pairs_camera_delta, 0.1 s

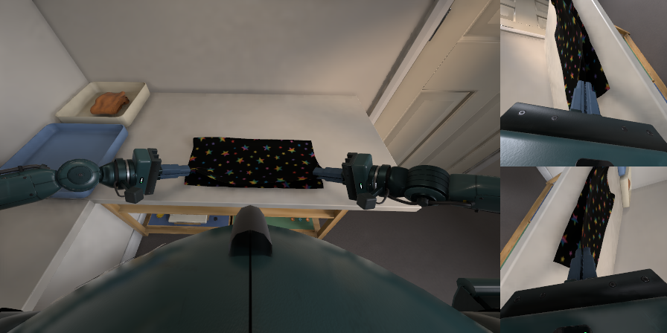R 183 18 502, -70 -8 71, -41 -77 -49, 2. L -177 11 507, 74 -3 67, -43 74 51, 2. Base. Head 0 52. Camera 1250, 0 -62 -78

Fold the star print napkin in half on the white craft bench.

R: position x=+1 y=+0 z=+0 rotation rx=+0.1 ry=-0.2 rz=-0.1 grip=-1 | L: position x=+0 y=+0 z=-1 rotation rx=+0.4 ry=+0.3 rz=+0.1 grip=+2 | base forward=+0 left=+0 turn_left=+0.0 | head pan=+0.1 tilt=-0.1
